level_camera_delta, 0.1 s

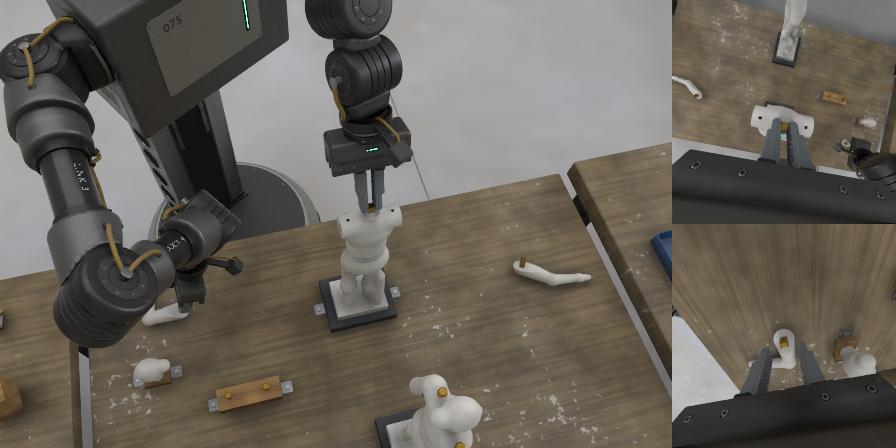R -278 1082 397, -25 96 -14, 31 -6 -95, 34. L 66 737 423, 10 93 -36, -97 1 -25, 10. Base. Camera 1149, 2 89 46, 100 -2 0

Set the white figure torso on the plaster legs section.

R500500500 L500504501500500500490 B500500500
